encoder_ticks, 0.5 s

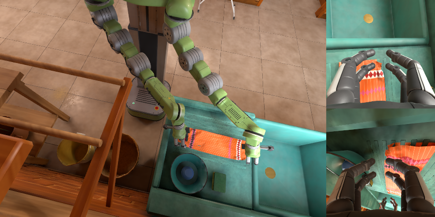R joints -49 73 0 21 157 79 30, 582 370 68, 31 34 -89, -95 12 -28, 23, tips 19 -20 146, 18 19 146, -18 19 146, -18 -19 146. L joints 46 64 8 25 149 79 -70, 581 767 61, 25 45 -86, 97 -11 22, 24, tips 18 20 146, 18 -20 146, -18 -20 146, -18 20 146. Torso joints 588. Camera 790 251 938, -40 -4 -91, -21 98 6
1495,2874,2050,2288,3839,2942,2392,23,19,-20,146,18,19,146,-18,19,146,-18,-19,146,2572,2773,2134,2337,3746,2943,1251,24,18,20,146,18,-20,146,-18,-20,146,-18,20,146,588

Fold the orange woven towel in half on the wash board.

1494,2864,2058,2294,3836,2947,2392,24,19,-20,146,18,20,147,-18,20,147,-18,-20,147,2497,2717,2129,2363,3530,2866,1290,12,18,14,145,18,-10,144,-18,-11,144,-18,11,144,588
